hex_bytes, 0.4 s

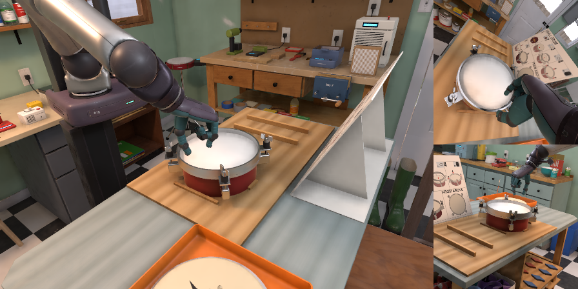R -57 321 554, 0 100 0, 84 0 54, 25, tips 15 19 124, 15 74 125, 7 44 74, -10 40 66, -21 39 60. Base. Camera 469, -2 50 87, 100 5 0

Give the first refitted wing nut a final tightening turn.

91E7BE7F87F480346FBAF8087F28007F780E802800800800800800800800800800800800800
